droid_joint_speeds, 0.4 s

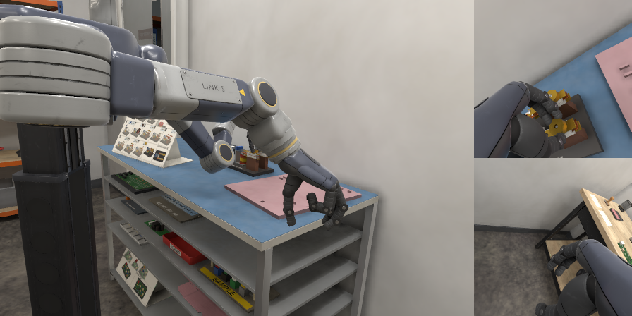R joints 65 97 -94 113 64 -60 58, 492 -241 175, 1 0 -100, 100 0 1, 49, tips 15 14 125, 24 79 126, 6 78 125, -10 40 66, -21 40 60. L joints 18 45 47 91 -21 -85 -23, 414 585 114, 0 1 -100, -65 -76 -1, 17, tips 16 -31 124, 24 -64 125, 6 -63 125, -10 -43 56, -22 -42 51. Torso joints 619. Base. Camera 366 -798 428, -2 97 -25, 100 3 4

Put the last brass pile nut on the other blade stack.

[0.00, 0.00, 0.00, 0.00, 0.00, 0.00, 0.00, 0.49, 0.000, 0.000, 0.000, 0.000, 0.000, 0.000, 0.000, 0.000, 0.000, 0.000, 0.000, 0.000, 0.000, 0.000, 0.000, 0.69, 0.27, -0.19, -0.60, 0.89, -0.71, -1.70, 0.98, -0.001, 0.002, 0.003, 0.000, 0.000, 0.000, 0.000, 0.000, 0.000, 0.000, 0.000, 0.000, 0.000, 0.000, 0.000, 0.000, 0.000, 0.000, 0.000]
